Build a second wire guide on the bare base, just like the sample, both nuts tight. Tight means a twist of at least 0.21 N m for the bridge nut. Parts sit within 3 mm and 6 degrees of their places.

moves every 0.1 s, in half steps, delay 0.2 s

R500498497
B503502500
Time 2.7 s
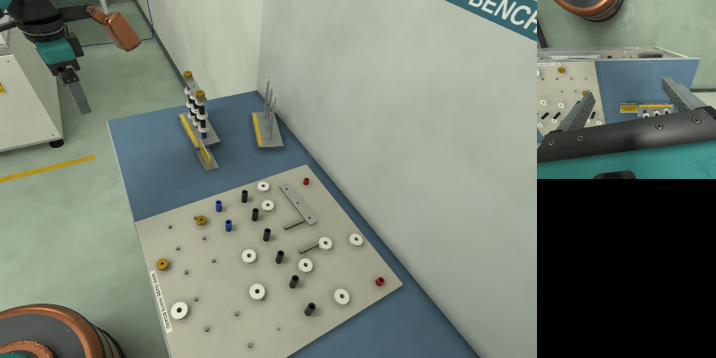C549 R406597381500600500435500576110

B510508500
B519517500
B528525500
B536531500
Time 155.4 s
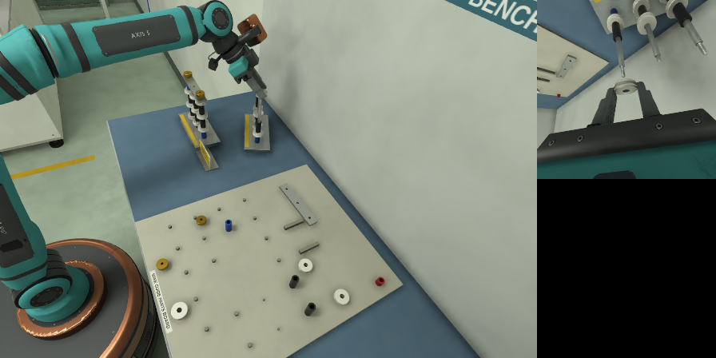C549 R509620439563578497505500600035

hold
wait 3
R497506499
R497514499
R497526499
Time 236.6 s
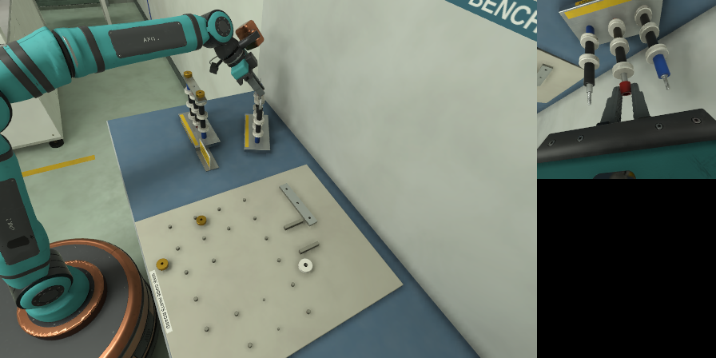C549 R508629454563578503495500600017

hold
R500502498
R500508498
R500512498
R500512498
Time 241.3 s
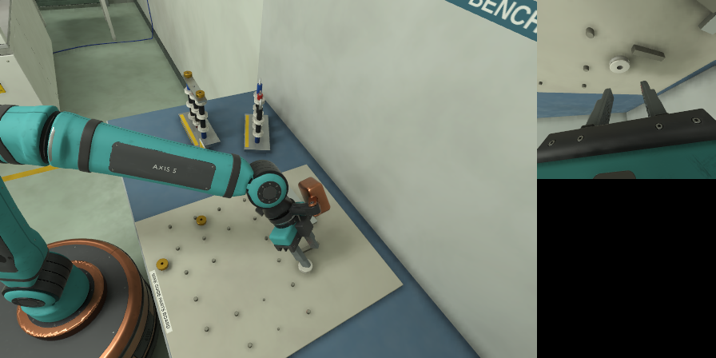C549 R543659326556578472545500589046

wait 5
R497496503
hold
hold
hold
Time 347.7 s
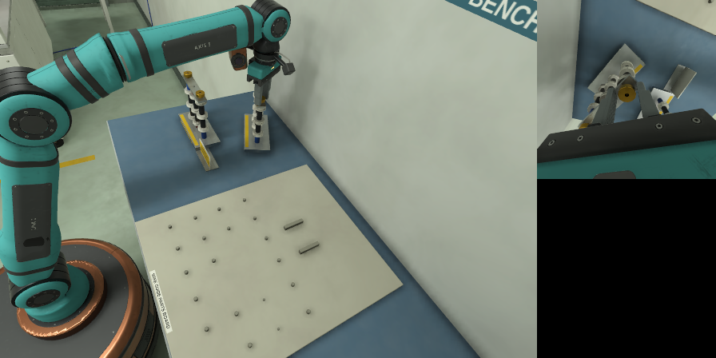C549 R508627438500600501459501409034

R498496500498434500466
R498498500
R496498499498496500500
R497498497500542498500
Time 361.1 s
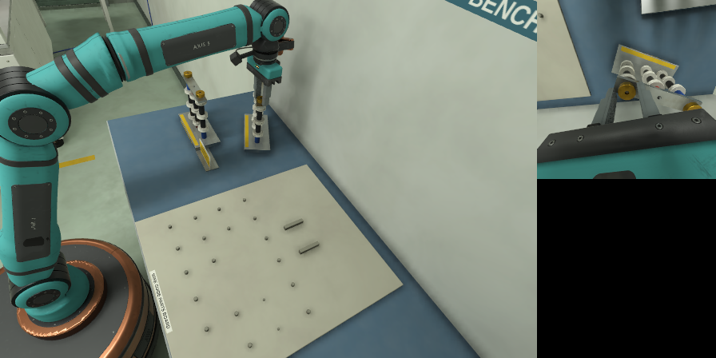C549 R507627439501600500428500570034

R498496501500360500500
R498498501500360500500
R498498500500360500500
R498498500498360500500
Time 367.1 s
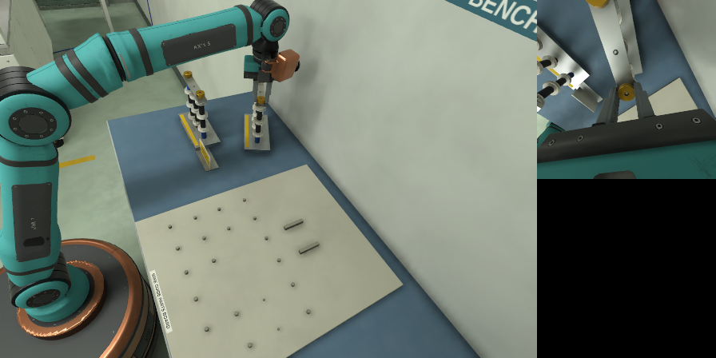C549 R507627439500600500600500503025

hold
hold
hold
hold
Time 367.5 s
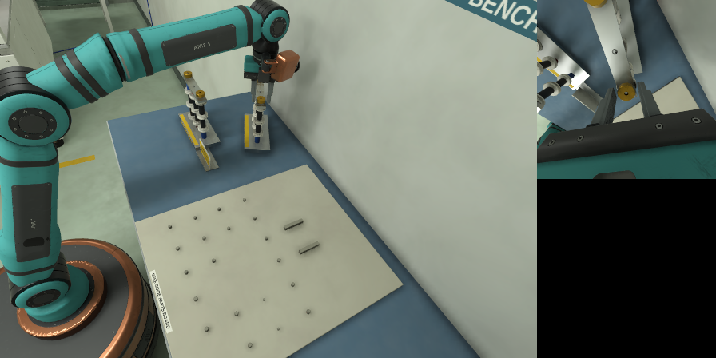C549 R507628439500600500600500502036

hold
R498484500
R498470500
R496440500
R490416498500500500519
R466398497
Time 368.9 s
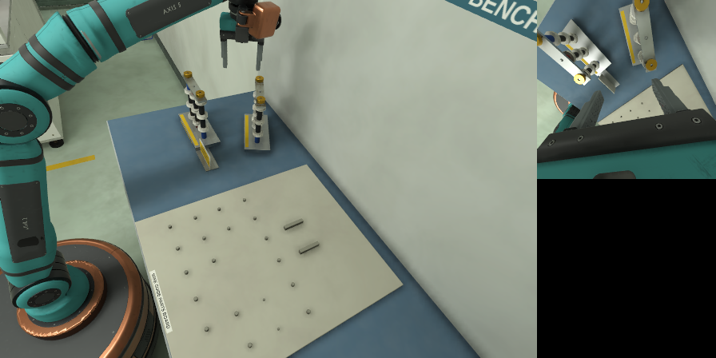C549 R491601438500600500600500502080

hold
hold
hold
hold
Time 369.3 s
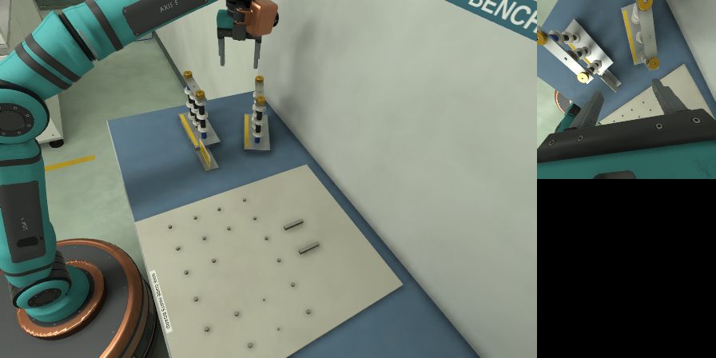C549 R490600438500600500600500502080

hold
hold
hold
hold
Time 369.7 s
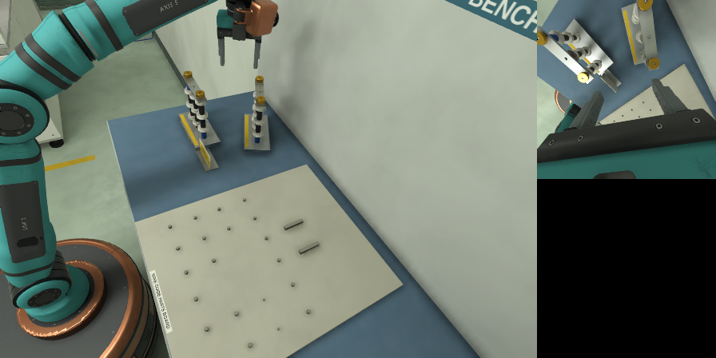C549 R490600438500600500600500502080

done
